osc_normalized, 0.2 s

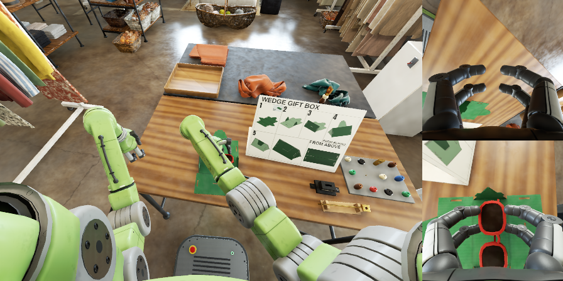R 474 -38 73, 0 -56 -83, -100 1 0, 36, tips 18 -26 131, 18 26 131, -18 27 130, -18 -27 130. L 468 353 119, 22 -3 -98, 84 52 17, 22, tips 18 19 130, 18 -19 130, -18 -19 131, -18 19 130. Base. Camera 105 7 740, 57 4 -82, 7 -100 0

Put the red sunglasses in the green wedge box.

[0.002, 0.004, -0.132, -0.007, 0.007, 0.001, 0.43, 0.000, 0.000, 0.000, 0.000, 0.000, 0.000, 0.000, 0.000, 0.000, 0.000, 0.007, -0.001, 0.002, 0.000, -0.001, 0.000, 0.000, 0.000, 0.64, 0.000, 0.000, 0.000, 0.000, 0.000, 0.000, 0.000, 0.000, 0.000, 0.000, 0.000, 0.000, 0.000, 0.000, 0.000]
